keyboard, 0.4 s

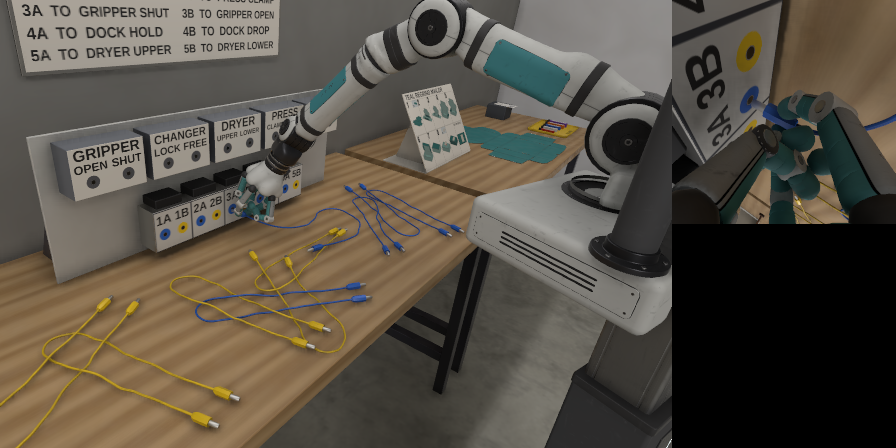R -190 528 1081, -51 86 4, 18 15 -97, 29, tips 0 29 99, 9 -8 145, 16 22 108, -9 7 145, 14 5 119. Base. Camera 593, 4 45 89, 100 -9 0

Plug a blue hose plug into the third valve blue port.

> a4 w3 x4
